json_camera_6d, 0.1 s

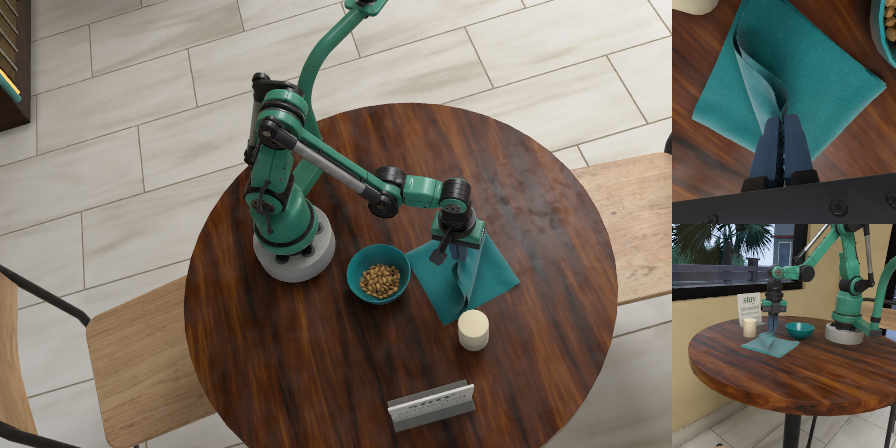R 206 48 1179, 18 50 85, -92 -21 32, 2. Camera 1866, -17 -50 -85
{"arm": {"position": [0.206, 0.048, 1.179], "rotation": [-0.334, 0.844, -0.420, -0.925, -0.207, 0.319], "gripper": 0.002}}

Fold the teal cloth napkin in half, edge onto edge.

{"arm": {"position": [0.165, 0.039, 1.201], "rotation": [-0.359, 0.837, -0.414, -0.917, -0.234, 0.323], "gripper": 0.003}}
